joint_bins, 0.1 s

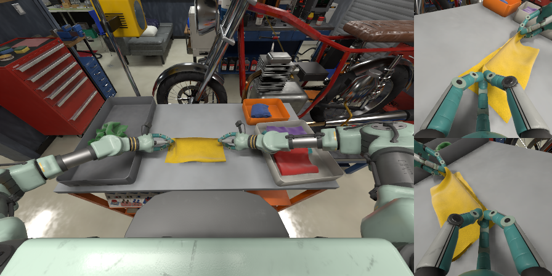R joints 76 46 -117 105 137 7 65, 518 -74 929, 42 76 -49, 47 -64 -60, 0, tips 0 -9 148, 3 5 147, -5 6 146. L joints 47 61 -76 103 119 -20 82, 511 188 930, 45 -75 -49, -44 -66 60, 0, tips 0 8 148, 3 -3 147, -6 -3 148. Torso joints 457. Base. Head 0 52. Camera 101 1 1485, 61 0 -79, 0 -100 0

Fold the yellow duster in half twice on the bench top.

126 129 130 129 126 128 127 17 128 128 128 128 128 128 128 128 128 126 129 130 129 129 129 124 23 128 128 128 128 128 128 128 128 128 128 128 128 128 128 128
